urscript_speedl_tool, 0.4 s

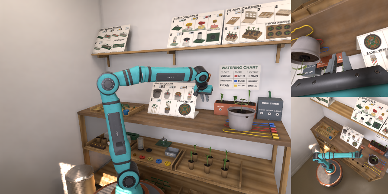R 395 307 1206, 31 84 45, -83 0 56, 18. Base. Camera 501, -1 22 98, 100 5 0

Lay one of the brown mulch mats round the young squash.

speedl(in_tool([0.005, 0.219, 0.006, -0.01, 0.19, -0.04]), a=5)
rq_move(214)
set_base([0.000, 0.000, 0.000])
